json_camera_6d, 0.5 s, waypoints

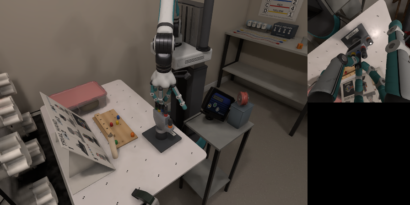R 41 -11 835, 1 80 61, -78 39 -49, 11, tips 0 -13 145, 100 -33 140, 7 10 146, -9 12 146, -89 -29 145. Base. Camera 743, -3 -80 -60
{"arm": {"position": [0.041, -0.011, 0.835], "rotation": [0.625, 0.467, -0.626, -0.781, 0.386, -0.491], "gripper": 0.011, "thumb": [0.000, -0.013, 0.145], "index": [0.100, -0.033, 0.140], "middle": [0.007, 0.010, 0.146], "ring": [-0.009, 0.012, 0.146], "little": [-0.089, -0.029, 0.145]}, "base": [0.000, 0.000, 0.000]}

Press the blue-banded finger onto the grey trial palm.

{"arm": {"position": [0.041, -0.006, 0.838], "rotation": [0.625, 0.467, -0.626, -0.781, 0.386, -0.491], "gripper": 0.009, "thumb": [0.000, 0.013, 0.126], "index": [0.100, -0.033, 0.141], "middle": [-0.008, -0.010, 0.128], "ring": [0.006, -0.010, 0.128], "little": [-0.089, -0.029, 0.145]}, "base": [0.000, 0.000, 0.000]}
